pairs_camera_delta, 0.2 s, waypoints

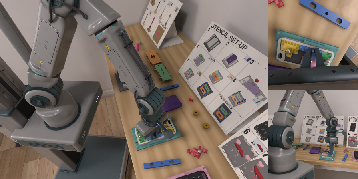R 75 184 654, 12 68 73, -79 51 -35, 11. Camera 644, -11 -68 -73

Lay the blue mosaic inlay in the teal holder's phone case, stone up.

position x=+0 y=+2 z=+1 rotation rx=-0.2 ry=+0.0 rz=+0.0 grip=-11
